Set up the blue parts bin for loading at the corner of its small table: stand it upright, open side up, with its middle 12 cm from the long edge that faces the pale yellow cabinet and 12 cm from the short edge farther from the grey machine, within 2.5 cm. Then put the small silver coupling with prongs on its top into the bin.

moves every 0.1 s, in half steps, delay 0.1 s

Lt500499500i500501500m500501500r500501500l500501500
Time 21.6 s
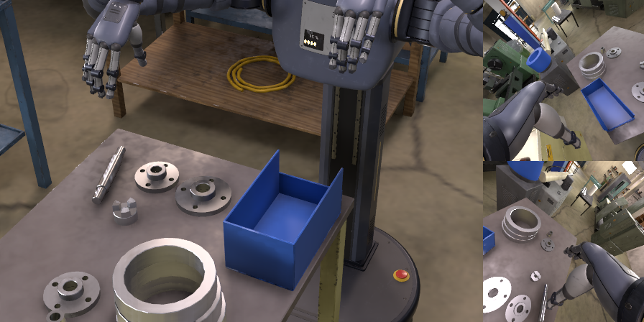C538 R444684557500600500455500411096t515488623i521606624m504606625r487607622l472604602e424684635 L543662540500600500545500589096t515512623i521394624m504394625r487393622l472396602e615662544

L494516491496518499500t500491501i500509501m500509500r500509500l500507504e520510500
L486542477490546498500t500487501i500514501m500512500r500512500l500508504e549520505
L481568463486562497500t500485501i500513501m500512500r500512500e557542501
L476584453484568498500t500487500i500512500m500512500r500512500l501507503e544562493
L471592450486570497500t500489500i500510500m500512500r500512500l501509503e527584485
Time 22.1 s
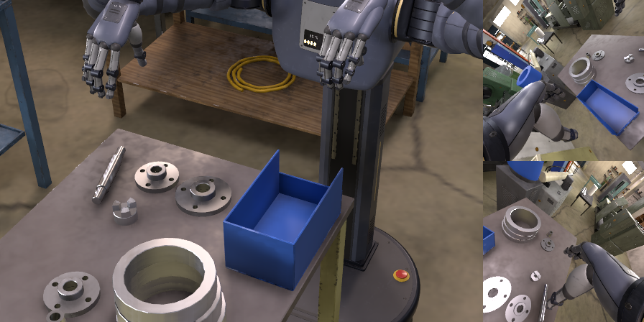C538 R444684557500600500455500411096t515488623i521606624m504606625r487607622l472604602e424684635 L539672534501600492572505569073t515497625i521410626m504407625r488407622l472404607e623666545

L469594449486568497500t500494500i500503500m500505500r500505500l500511502
L468594447484568498500t500497500i500503500m500505500r500505500l500507501
L469594449484568498500t500495500m500501500l500503500
L474594450486568500500t501484498i500509499m500504499
L476596453486568500500t500494500i500503500m500502500
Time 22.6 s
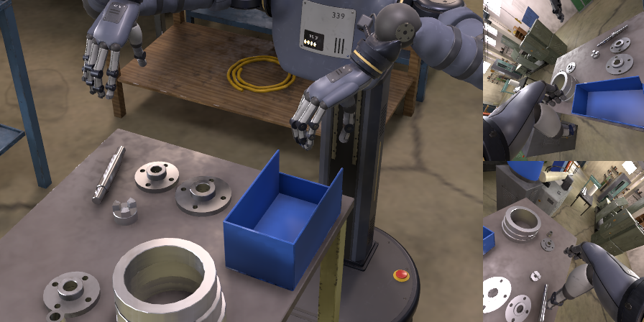C538 R444684557500600500455500411096t515488623i521606624m504606625r487607622l472604602e424684635 L531697520495598480599507512053t515486624i521419626m504417625r488418622l473416609e627686542

L481598463484568498500t500505500i500498500m500501500
L485600473483568497500
L492590483483570497500
L497574491484570498500e477532497
L500546497489552500500
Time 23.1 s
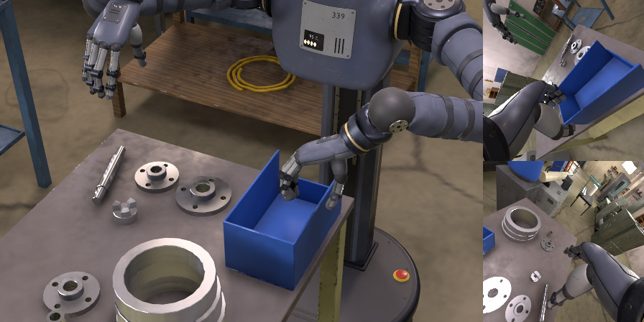C538 R444684557500600500455500411096t515488623i521606624m504606625r487607622l472604602e424684635 L527722512482595474586503450053t515487624i521419625m504419625r488418622l473416609e622701540

L501520499
L501504501497504500500
L501498501499500499500
hold
Rt500501500i500499500m500499500r500499500
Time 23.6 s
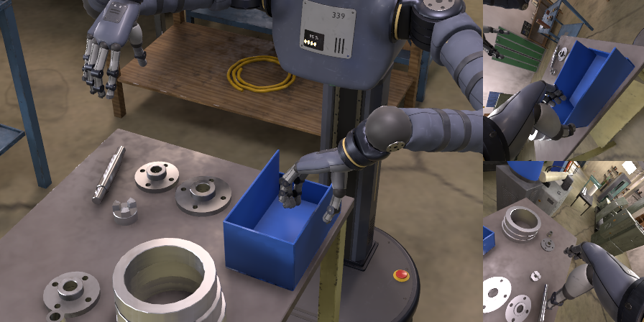C538 R444684557500600500455500411096t515488623i521606624m504606625r487607622l472604602e424684635 L527726512478594474577500436053t515487624i521419625m504419625r488418622l473416609e620704540

R497516494t500509501i500491501m500491500r500491500l500493504e496500510 L500514500
R490540487t500508502i500495501m500495500r500492500l500494503e493504515 L499534501500502500500t500499500i500501500m500501500r500501500
R483564480t500523503i500488502m500492500r500492500l500494503e491518517 L499550501t500495500i500505500m500505500r500505500l500504500
R480582474t500504500i500496500e491534514 L497556500500502500500
R480590474t500511501i500494501m500497500e493546510 L497552500t500495500i500505500m500505500r500505500l500504500
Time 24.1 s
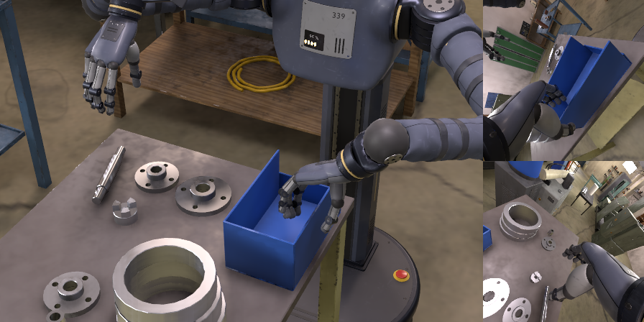C538 R441694554500600500455500411076t515505626i521594626m504597625r488597622l472595607e422686638 L527734512478594474576500435048t515484624i521422625m504422625r488421622l473419609e621706540

R483594477t501526497i500486500m500492500 L497542500500502500500t500496500i500505500m500505500r500505500l500504500
R487596481t500502500i500498500m500497500 L500526503i500505500m500505500r500505500l500504500
R489596486t501507499i500495500m500495500 L500512503t500497500i500505500m500505500r500505500l500504500
R492596489t500479499i500510499m500504500 Lt499497500i500505500m500505500r500505500l500504500
R493598493 Lt499496500i500505500m500505500r500505500l500505500
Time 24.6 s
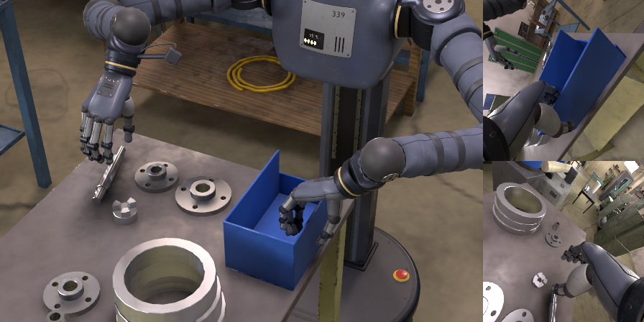C538 R437720548500600500455500411058t516516626i521586627m504591625r488596622l472595607e421698640 L526742512478594474575500434034t516479624i521429625m504430625r488429622l473425609e621710541

R496594496 Lt500496500i500505500m500505500r500505500l500505500
R499588499m500501500 Lt500496500i500505500m500505500r500505500l500505500
R500576500 Lt500496500i500505500m500505500r500505500l500505500
R501564501 Lt500496500i500505500m500505500r500505500l500505500
R500540500 Lt500496500i500505500m500505500r500505500l500505500
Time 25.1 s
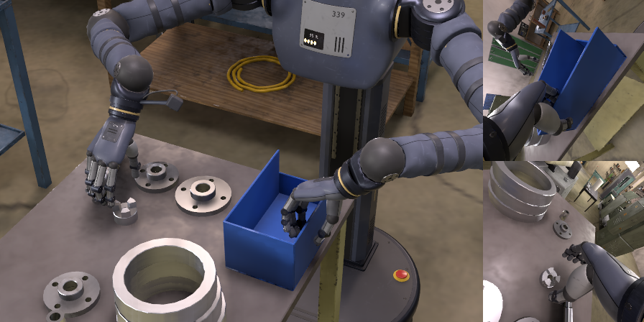C538 R437743547500600500455500411081t515499624i521595626m504595625r488595622l472595607e421708644 L526742512478594474575500434020t515473624i521438626m504438625r488437622l472433609e621710541

R500518500 Lt500496500i500505500m500505500r500505500l500505500
Lt500495500i500506500m500505500r500505500l500505500
Lt500495500i500506500m500505500r500505500l500506500
Lt500495500i500506500m500505500r500505500l500506500
Lt500495500i500501499m500504500r500505500l500506500
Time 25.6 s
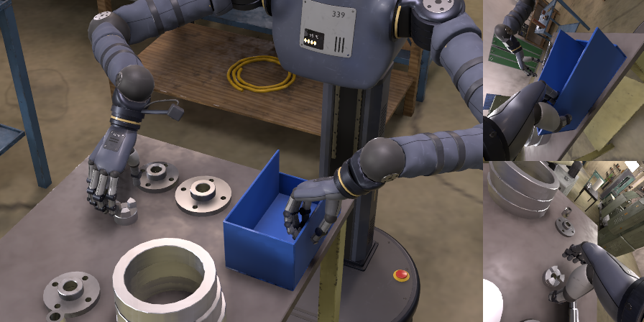C538 R437747547500600500455500411081t515499624i521595626m504595625r488595622l472595607e421710645 L526742512478594474575500434006t515466624i521445626m504446625r488445622l472442609e621710541

L501500499t500495500m500503500
Lt500498500i500501499m500501500l501503500
Lt501484494i499514496m500504498r500504500l501505500
Lt504469484i498523491m501509494
Lt505461476i497528486m501512492
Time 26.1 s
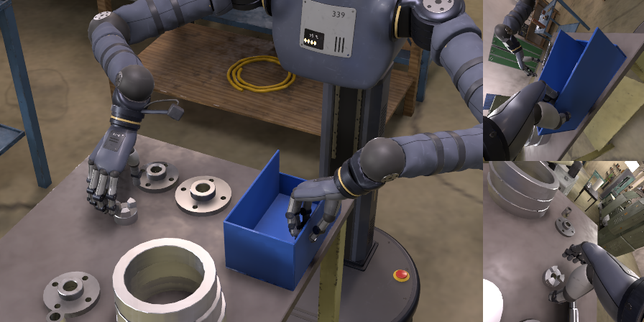C538 R437747547500600500455500411081t515499624i521595626m504595625r488595622l472595607e421710645 L526742512478594474575500434000t516461624i521446626m504449625r487451622l472449610e621710541

L498500513500502500500t505462477
L495500535500504500500i497528485m500513493r501507496
L490500555500504500500
L487500566500504500500
L485500562500506500500t504462477m502511494r502504498
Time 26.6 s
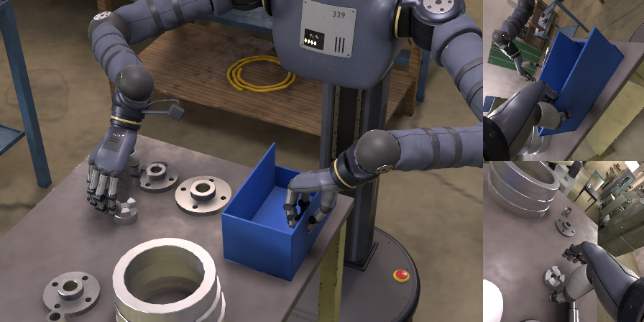C538 R437747547500600500455500411081t515499624i521595626m504595625r488595622l472595607e421710645 L525742520477594475574500433000t517460623i521446626m503451624r487454621l473451609e622711542

L490500549
L494500531500504500500
L498500513
hold
hold
R501526501t500504500i500496500m500495500r500495500l500497501 Lt501472486i498521491m501508496r500502499
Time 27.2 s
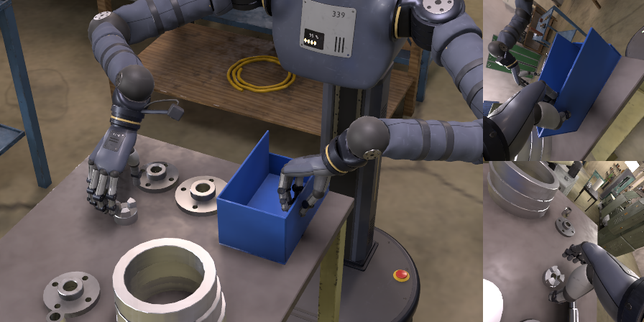C538 R437747547500600500455500411081t515499624i521595626m504595625r488595622l472595607e421710645 L522742529476594476572500430000t517460623i521446626m504451625r488455621l473451609e623711542

R501550501 Lt500491497i499506498m500502499r500501500
R500554500t500501500i500499500m500500499 Lt500501500i500499500m500499500r500499500l500499500
R500542500t500510500i500496500m500498500 Lt500502500i500498500m500498500r500498500l500497500
R500526500t499501500i500498500m500499500 Lt500502500i500497500m500497500r500495500l500496500
Rt500509500i500496500m500496500 L500500500t500503500i500495500m500495500r500494500l500495500
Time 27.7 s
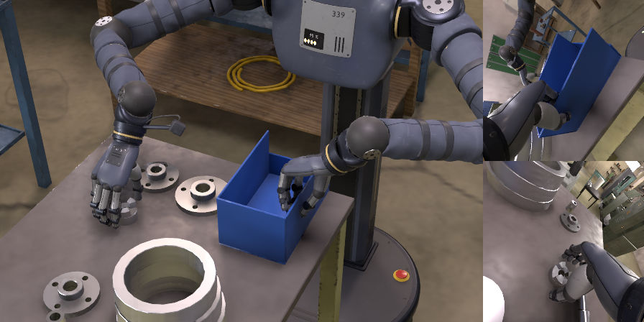C538 R437757547500600500455500411072t516504625i521591626m504592625r488591622l473589609e422714646 L522742529476594476572500430001t517463624i521444627m503449625r488453621l473450609e623711542

Rt500497500i500501500m500499500 Lt499513500i500487499m500487500r500484501l500482500
Rt500502500i500497500m500496500r500496500l500498500 Lt499520500i500482499m500478500r500476501l500481500
Rt500509500i500489500m500489501r500488500l500490500 Lt499517500i500484499m501483500r500482500l499483500
Rm500488500r500488500 Lt499509500m501488500r500489500l500488500
Rt500510500i500489500m500488500r500488500l499494499 Lr500493500l500491500
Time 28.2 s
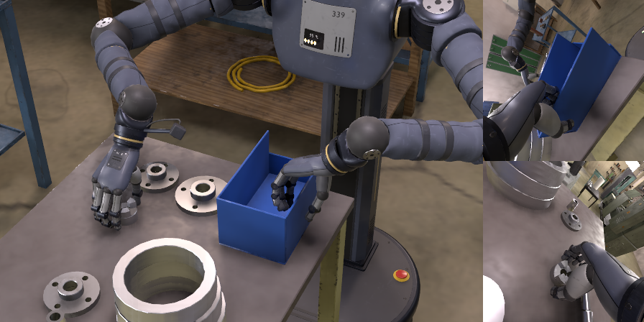C538 R437758547500600500455500411059t515510625i521584626m504584625r488585622l473584611e422714646 L522742529476594476572500430039t516481624i521426626m503428625r488429622l472428610e623711542

Rt500509500i500488500m500487500r500488500l499492499 Lm500497500
Rt500499500i500493500m500494500r500494500l500494500
Rt501516496i500494498m500498498
Rt503535489i499487496m500495497
Rt504546482i499480494m500491496
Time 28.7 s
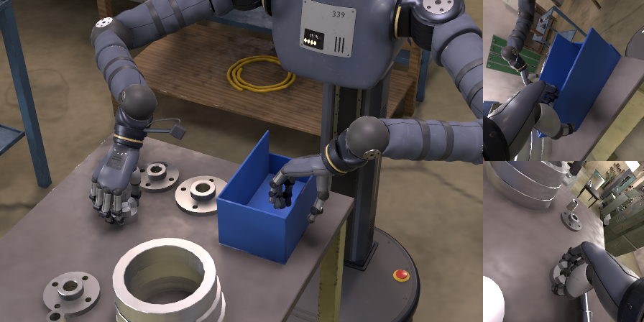C538 R437758547500600500455500411042t515516625i521573626m504573626r488571622l473573609e422714646 L522742529476594476572500430047t515484624i521422625m504422625r488422622l472420610e623711542

Rt503540485i499477494m501487496
Rt503540484i499472492m501482495r500496500l500497500
hold
hold
R501468501 L500472500
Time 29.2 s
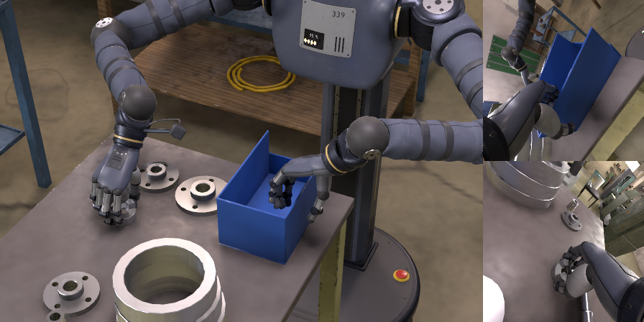C538 R437758547500600500455500411040t516521624i521575626m503576626r488568622l473570609e422714646 L522742529476594476572500430047t515484624i521422625m504422625r488422622l472420610e623711542

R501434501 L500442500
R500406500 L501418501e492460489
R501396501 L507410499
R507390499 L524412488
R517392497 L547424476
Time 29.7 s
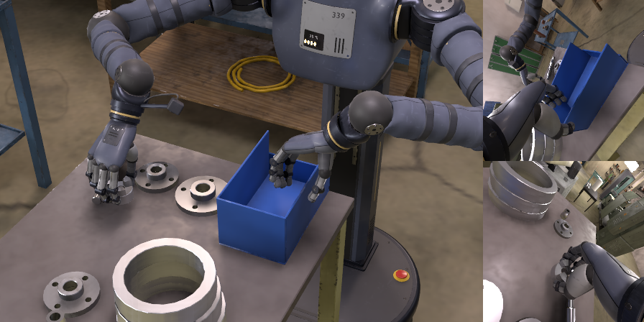C538 R437740547500600500455500411040t516521624i521575626m503576626r488568622l473570609e421708644 L523726529476594475572500430047t515484624i521422625m504422625r488422622l472420610e621704540

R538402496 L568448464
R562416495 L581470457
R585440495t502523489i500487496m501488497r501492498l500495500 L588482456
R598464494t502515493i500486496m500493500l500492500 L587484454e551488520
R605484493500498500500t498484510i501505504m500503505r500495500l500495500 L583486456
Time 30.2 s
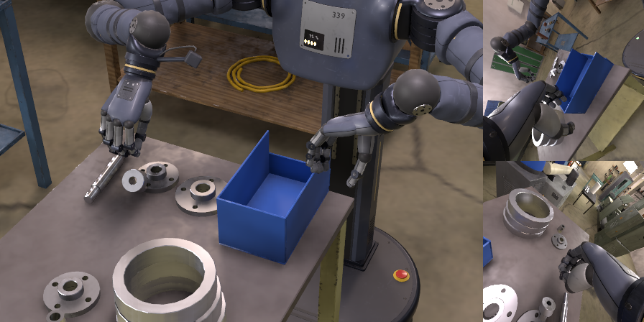C538 R449717547500600500455500411000t517551615i520557622m504558621r488566622l473568610e423698635 L541713520476594476572500430047t515484624i521422625m504422625r488422622l472420610e631700543

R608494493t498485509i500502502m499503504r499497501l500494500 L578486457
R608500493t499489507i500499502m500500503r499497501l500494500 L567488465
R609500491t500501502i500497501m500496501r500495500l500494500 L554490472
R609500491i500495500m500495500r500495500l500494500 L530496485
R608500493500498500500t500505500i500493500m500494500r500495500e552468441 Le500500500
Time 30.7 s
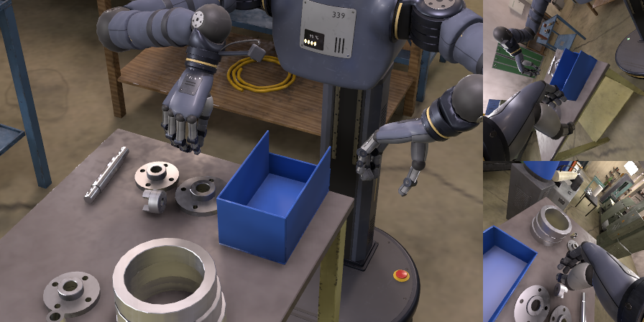C538 R478714545500600500455500411004t515539625i521558626m504556626r487558622l472557610e433694619 L560710510476594476572500430047t515484624i521422625m504422625r488422622l472420610e640698547

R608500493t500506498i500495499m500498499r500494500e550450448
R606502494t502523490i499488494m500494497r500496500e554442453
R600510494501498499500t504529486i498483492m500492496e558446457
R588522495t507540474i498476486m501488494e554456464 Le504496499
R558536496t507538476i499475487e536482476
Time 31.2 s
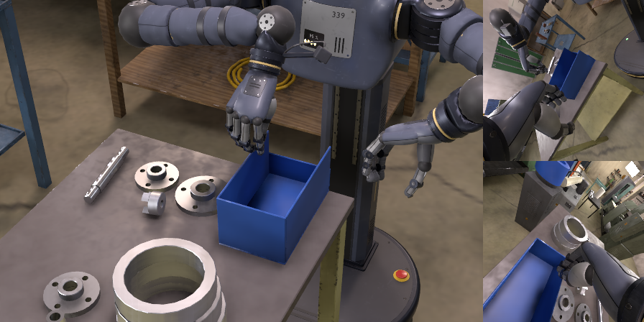C538 R507716543500600500456500410000t514547623i519554626m503551625r487551622l472553610e448683605 L561710509476594476572500430047t515484624i521422625m504422625r488422622l472420610e640698547

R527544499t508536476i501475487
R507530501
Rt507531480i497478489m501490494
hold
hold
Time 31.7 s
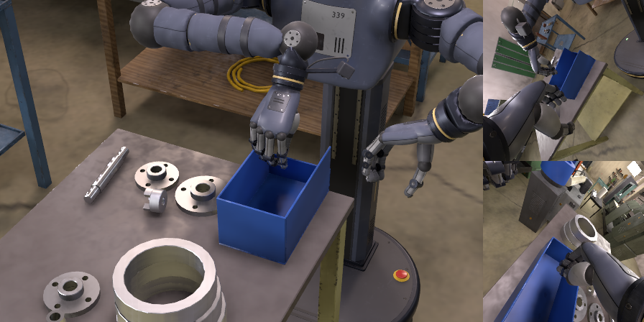C538 R515723543500600500457500410000t514551622i522553626m504551625r487551622l472553610e453682601 L561710509476594476572500430047t515484624i521422625m504422625r488422622l472420610e640697548

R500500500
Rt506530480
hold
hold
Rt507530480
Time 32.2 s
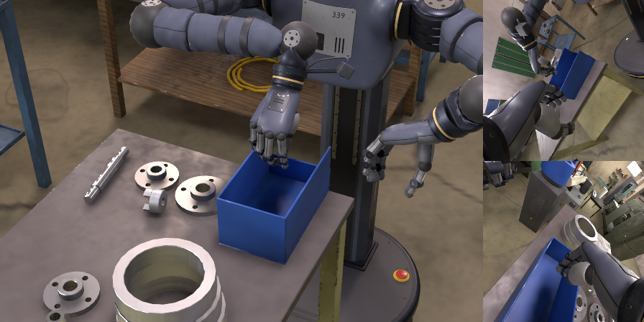C538 R515723543500600500457500410000t514552621i523552625m503551624r487551622l472553610e453682601 L561710509476594476572500430047t515484624i521422625m504422625r488422622l472420610e640697548

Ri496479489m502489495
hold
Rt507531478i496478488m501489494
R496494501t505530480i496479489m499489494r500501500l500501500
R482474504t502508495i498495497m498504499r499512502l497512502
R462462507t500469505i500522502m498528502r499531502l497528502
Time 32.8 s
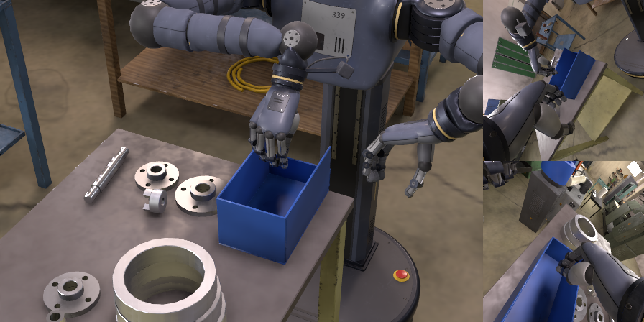C538 R515723543500600500457500410000t515552621i523552625m506552625r487551622l472554610e453682601 L561710509476594476572500430047t515484624i521422625m504422625r488422622l472420610e640697548

R432472513500496500500t500448504i498540500m499536502r499540499l500535498
R408488517500492500500i499535500m499535500r501529498l503527495
R398496519500492500500t500472498i498521498r502515498
R398498519500492500500l501506498
R399500520500492500500
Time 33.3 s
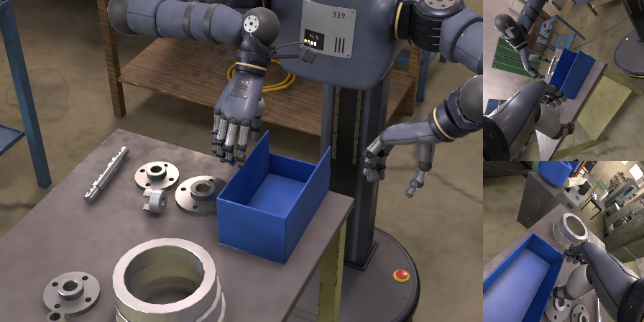C538 R496717546500600500461500408075t515502625i521592626m504593626r487594622l472593608e438681614 L561710509476594476572500430047t515484624i521422625m504422625r488422622l472420610e640697548

R399500520500494500500t500499500
R401500519500494500500
R399502517500492500500
R398504519500492500500
R408518517500494500500
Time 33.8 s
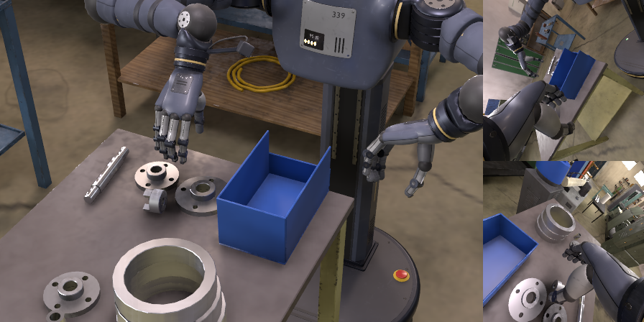C538 R469717550500600500467500405081t515499624i521595626m504595625r488596622l472596607e424685634 L561710509476594476572500430047t515484624i521422625m504422625r488422622l472420610e640697548

R433550512501494501500
R460578508
R483590503500498500500 L501500499
R497586500
R501574501
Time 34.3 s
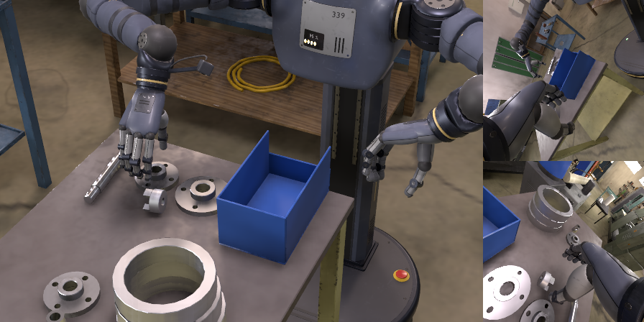C538 R453732553500600501472501404081t515499624i521595626m504595625r488596622l472596607e419693646 L561710509476594476572500430047t515484624i521422625m504422625r488422622l472420610e640697548

R501554501
R500528500
hold
hold
hold
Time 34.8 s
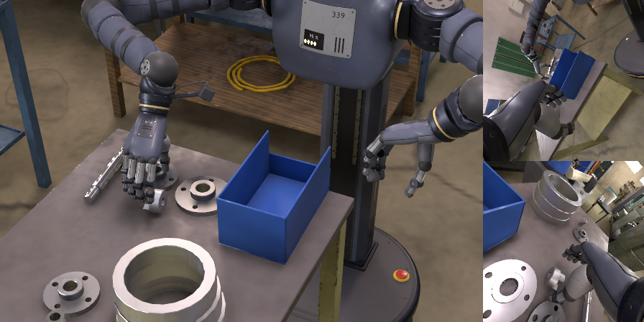C538 R453744553500600500472500404081t515499624i521595626m504595625r488596622l472596607e419698647 L561710509476594476572500430047t515484624i521422625m504422625r488422622l472420610e640697548

hold
R500516500t500505500i500496500m500495500r500496500l501498501
R500534500
R500546500i500496500r500496500l500497501
R500546500t500509500i500495500m500497500
R501540501t500501500i501499500m500499500
